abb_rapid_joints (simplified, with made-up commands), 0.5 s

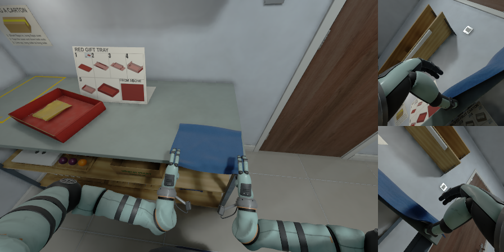R joints 42 42 -87 109 -34 -114 148, 464 -127 801, 93 0 -38, 38 0 93, 62, tips 13 2 104, 18 76 105, 4 76 105. L joints 46 40 -91 109 -28 -120 150, 462 110 807, 93 0 -37, -37 0 -93, 62, tips 13 -2 105, 18 -76 105, 3 -77 105. Torso joints 193. Base. Head 8 36. Camera 177 12 1312, 67 11 -73, 14 -99 -3
T_ROB_R: MoveAbsJ [42.3,42.5,-87.4,109.4,-33.5,-114.1,148.2], v10, fine, tool0;
T_ROB_R: g_MoveTo 61.6;
T_ROB_R: Set_thumb [12.9,2.0,104.5];
T_ROB_R: Set_index [17.9,76.4,105.3];
T_ROB_R: Set_middle [3.6,76.0,105.2];
T_ROB_L: MoveAbsJ [45.7,39.8,-90.6,109.4,-28.4,-119.8,149.5], v10, fine, tool0;
T_ROB_L: g_MoveTo 61.6;
T_ROB_L: Set_thumb [12.9,-2.2,104.8];
T_ROB_L: Set_index [17.9,-76.3,105.3];
T_ROB_L: Set_middle [3.4,-76.6,105.3];
Set_torso [192.8];
Set_base [0.0,0.0,0.0];
Set_head [7.9,36.1];

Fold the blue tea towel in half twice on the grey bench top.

T_ROB_R: MoveAbsJ [42.3,43.6,-86.9,112.7,-33.3,-114.5,146.2], v30, fine, tool0;
T_ROB_R: Set_thumb [13.0,2.0,104.5];
T_ROB_R: Set_index [17.9,77.0,105.3];
T_ROB_R: Set_middle [3.7,76.2,105.2];
T_ROB_L: MoveAbsJ [46.1,40.7,-90.0,111.6,-28.1,-119.8,148.0], v30, fine, tool0;
T_ROB_L: g_MoveTo 61.7;
T_ROB_L: Set_thumb [13.0,-2.1,104.7];
T_ROB_L: Set_index [17.8,-76.5,105.3];
T_ROB_L: Set_middle [3.4,-76.8,105.3];
Set_base [-0.1,-0.1,0.0];
